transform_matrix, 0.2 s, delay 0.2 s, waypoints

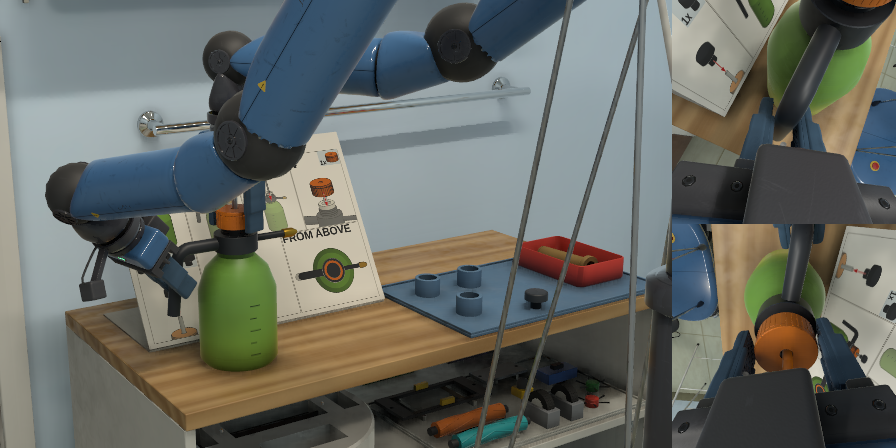R 587 104 209, 0 0 -100, 98 21 0, 60. L 602 192 129, 15 -69 -71, -98 -18 -3, 21. Base. Camera -645 895 594, 76 -60 -26, -62 -78 -1
right matrix: -0.209 0.978 -0.003 0.587 0.978 0.209 0.000 0.104 0.001 -0.003 -1.000 0.209; gripper: 0.060
left matrix: 0.103 -0.984 0.145 0.602 -0.700 -0.176 -0.692 0.192 0.707 -0.030 -0.707 0.129; gripper: 0.021
base: 0.000 0.000 0.000

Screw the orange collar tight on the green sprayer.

right matrix: -0.884 0.468 -0.002 0.588 0.468 0.884 -0.002 0.104 0.000 -0.003 -1.000 0.209
left matrix: 0.104 -0.984 0.145 0.602 -0.694 -0.176 -0.698 0.192 0.712 -0.028 -0.701 0.129; gripper: 0.000
